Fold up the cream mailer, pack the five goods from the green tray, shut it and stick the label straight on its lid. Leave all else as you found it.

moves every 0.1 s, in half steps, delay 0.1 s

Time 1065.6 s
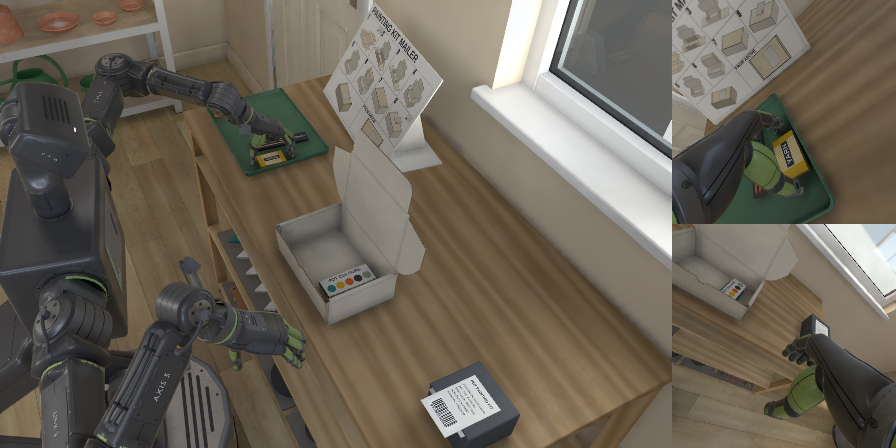C546 R469724392500600500594500533077t515501624i521593626m504593626r488594622l473593608e414711324 L458758565501600500408501460083t515502624i524404626m506404625r490460566l479461560e363710584

Lt500495500i500504500m500505500
Lt500495500i500504500m500505500
Lt500495500i500504500m500505500
Lt500495500i500504500m500505500
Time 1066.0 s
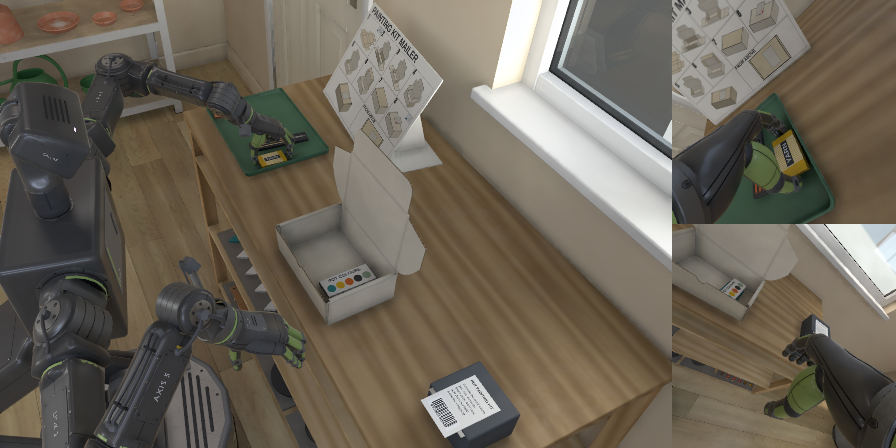C546 R469724392500600500594500533077t515501624i521593626m504593626r488594622l473593608e414711324 L458758565501600500408501460070t515495624i524410626m506409625r490460566l479461560e363710584

Lt500501500i500499500m500505500
Lt500501500i500499500m500505500
Lt500496500i500501500m500501500l500500499
Lt501490500i500504500m500502500r500500497l500500497
Lt501488500i500505500m500502500
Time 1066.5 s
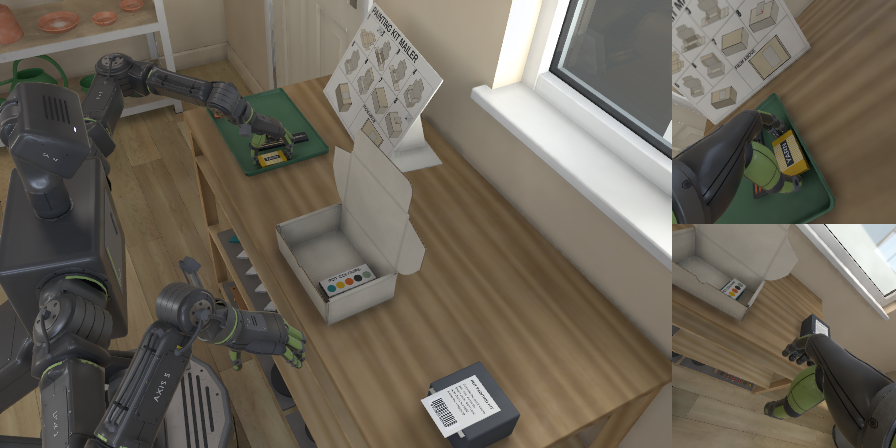C546 R469724392500600500594500533077t515501624i521593626m504593626r488594622l473593608e414711324 L458758565500600500408500460068t515495624i524411625m506412625r490460566l479460560e363710584

Lm500504500
Lt500490500i500505500r500500497l501500498
Ll501500498
L500494500r499500497l500500498
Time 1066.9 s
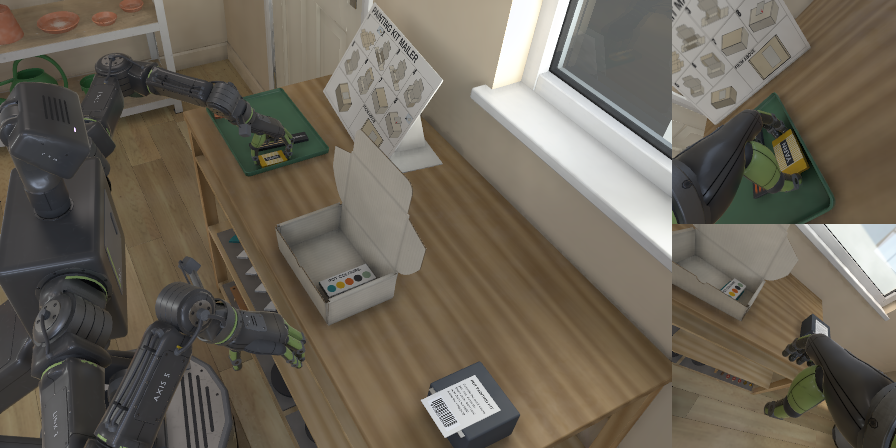C546 R469724392500600500594500533077t515501624i521593626m504593626r488594622l473593608e414711324 L458758565500600500408500460066t515493624i524412625m506412625r491460562l479460556e363710584

L500482500r499500497l500500498
L500458500e497482499
L500432500r500499497l500499498e499476498
L506412485500498500500e518472496
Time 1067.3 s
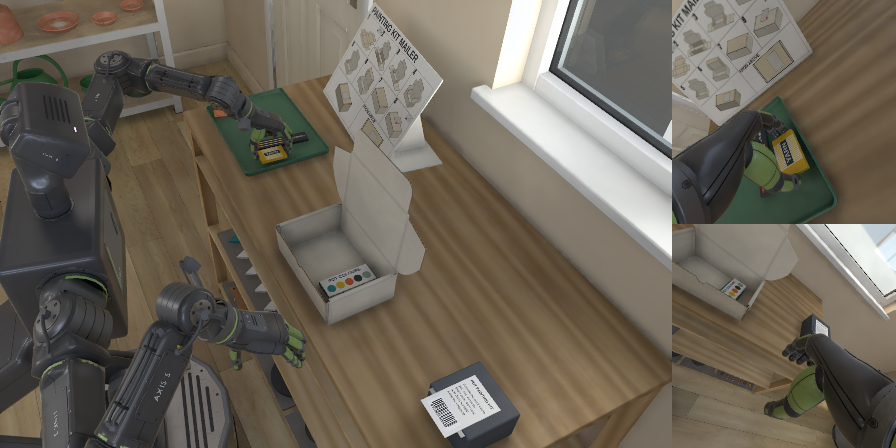C546 R469724392500600499594500533077t515501624i521593626m504593626r488594622l473593608e414711324 L457752565500600500408500460066t515493624i524412625m506412625r490460559l479460554e363708584

L513404458498496501500r500499498l500499498
L521420425500496500500
L524458395501496502500
L527484379501496502500r500499499l500499499
